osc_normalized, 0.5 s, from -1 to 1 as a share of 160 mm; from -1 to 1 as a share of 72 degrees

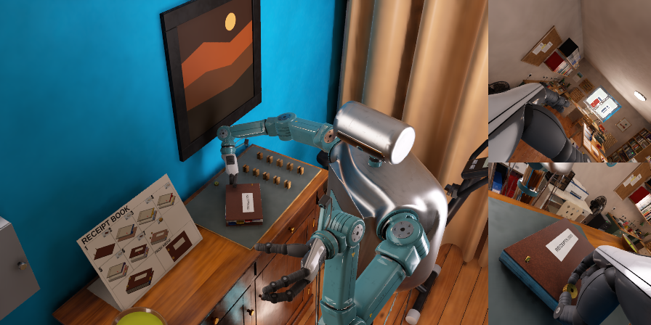R 352 -553 56, 0 0 -100, 13 99 0, 7, tips 18 31 107, 18 62 108, 6 45 63. L 465 408 611, 99 -11 0, -11 -99 0, 96, tips 15 12 123, 21 -106 124, 4 -106 125. Base. Camera 621 1024 1339, -16 -79 -59, -97 22 -3

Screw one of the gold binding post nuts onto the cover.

[-0.002, 0.002, -0.070, -0.003, 0.000, -0.011, 1.00, 0.000, 0.000, 0.000, 0.000, 0.000, 0.000, 0.000, 0.000, 0.000, 0.000, 0.000, 0.000, 0.000, 0.000, 0.000, -1.00, 0.000, 0.000, 0.000, 0.000, 0.000, 0.000, 0.000, 0.000, 0.000, 0.000, 0.000, 0.000]
